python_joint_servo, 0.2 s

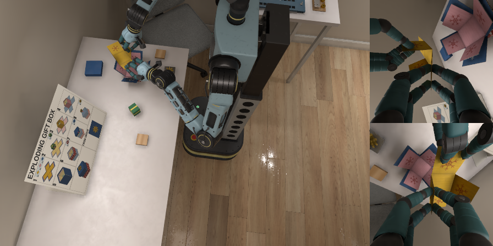R joints 82 21 -80 99 65 -92 31, 507 -12 1042, 34 3 -94, 66 70 26, 0, tips 19 -3 130, 19 8 131, -19 6 130, -19 -6 131. L joints -3 29 -27 135 7 -49 7, 483 78 1016, 82 -42 -37, -23 35 -91, 0, tips 18 6 130, 19 -6 130, -19 -6 130, -19 5 130. Torso joints 753. Base. Camera 165 760 2118, 3 -37 -93, -99 -13 2
right.servo_j([1.430, 0.359, -1.393, 1.724, 1.126, -1.602, 0.535])
right.gripper.move(0.000)
right.move_thumb(0.019, -0.003, 0.130)
right.move_index(0.019, 0.008, 0.131)
right.move_middle(-0.019, 0.006, 0.130)
right.move_ring(-0.019, -0.006, 0.131)
left.servo_j([-0.059, 0.511, -0.469, 2.349, 0.119, -0.857, 0.126])
left.gripper.move(0.000)
left.move_thumb(0.018, 0.006, 0.130)
left.move_index(0.019, -0.006, 0.130)
left.move_middle(-0.019, -0.006, 0.130)
left.move_ring(-0.019, 0.005, 0.130)
torso.move(0.753)
base.move(0.000, 0.000, 0.000)

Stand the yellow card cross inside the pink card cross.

right.servo_j([1.382, 0.476, -1.397, 1.903, 1.006, -1.501, 0.624])
right.move_thumb(0.019, 0.012, 0.121)
right.move_index(0.019, -0.016, 0.117)
right.move_middle(-0.019, -0.011, 0.121)
right.move_ring(-0.019, 0.009, 0.123)
left.move_thumb(0.018, -0.006, 0.123)
left.move_index(0.019, 0.013, 0.119)
left.move_middle(-0.019, 0.014, 0.119)
left.move_ring(-0.019, -0.014, 0.119)
